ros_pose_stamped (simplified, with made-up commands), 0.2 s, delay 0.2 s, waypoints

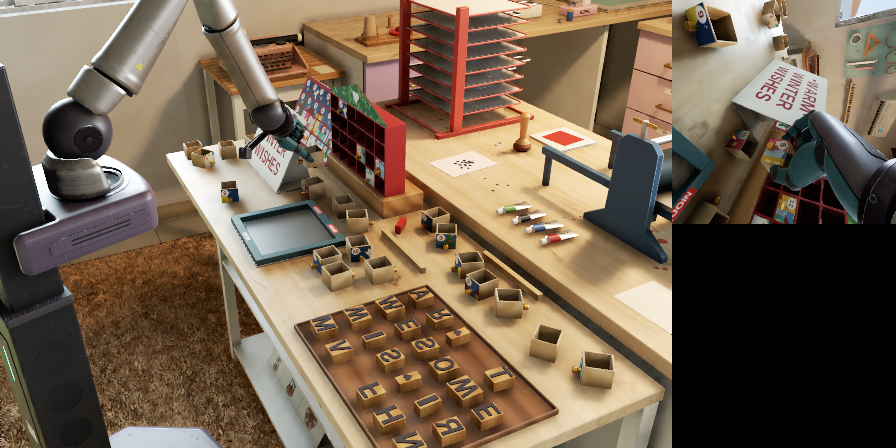R 619 77 122, 63 -18 -76, 27 96 0, 25, tips 15 19 124, 15 72 125, 7 45 63, -10 42 56, -22 42 51. Base. Camera -339 -1151 788, 57 66 -49, 75 -66 -3
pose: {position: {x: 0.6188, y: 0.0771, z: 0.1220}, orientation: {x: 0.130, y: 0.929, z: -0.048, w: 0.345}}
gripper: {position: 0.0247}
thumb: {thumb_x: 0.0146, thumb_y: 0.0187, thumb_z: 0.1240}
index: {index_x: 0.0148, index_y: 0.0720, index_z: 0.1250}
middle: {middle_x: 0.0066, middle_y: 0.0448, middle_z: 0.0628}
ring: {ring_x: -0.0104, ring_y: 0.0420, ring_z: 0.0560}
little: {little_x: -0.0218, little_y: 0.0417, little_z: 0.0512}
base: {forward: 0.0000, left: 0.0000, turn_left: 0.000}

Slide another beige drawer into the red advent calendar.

pose: {position: {x: 0.6745, y: 0.0574, z: 0.1261}, orientation: {x: 0.138, y: 0.931, z: -0.048, w: 0.336}}
gripper: {position: 0.0103}
thumb: {thumb_x: 0.0152, thumb_y: 0.0301, thumb_z: 0.1222}
index: {index_x: 0.0161, index_y: 0.0611, index_z: 0.1230}
middle: {middle_x: 0.0066, middle_y: 0.0448, middle_z: 0.0627}
ring: {ring_x: -0.0106, ring_y: 0.0422, ring_z: 0.0556}
little: {little_x: -0.0211, little_y: 0.0408, little_z: 0.0519}
base: {forward: -0.0002, left: -0.0003, turn_left: 0.000}
